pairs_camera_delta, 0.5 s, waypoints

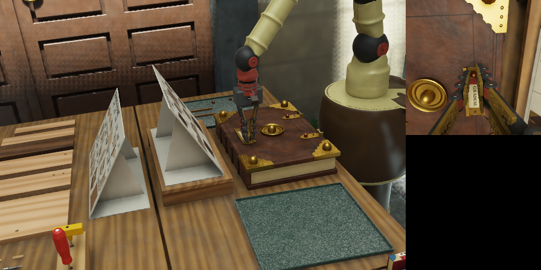R 162 -1 1583, 7 88 47, -97 17 -17, 12. Base. Camera 1720, -7 -88 -46

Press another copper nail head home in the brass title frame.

position x=+0 y=-1 z=+0 grip=-11 | base forward=+0 left=+0 turn_left=+0.0
